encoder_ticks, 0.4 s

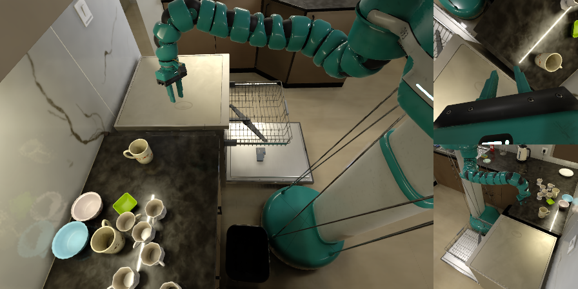R joints 63 34 -31 4 26 -37 42, 708 -262 1088, -1 23 -97, 56 81 19, 34. Torso joints 719. Camera 494 342 1668, 7 -54 -84, -100 -3 -6
2763,2436,1692,2091,2344,1632,2529,34,719

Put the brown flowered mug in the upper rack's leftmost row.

2705,2435,1712,2072,2409,1650,2719,34,724
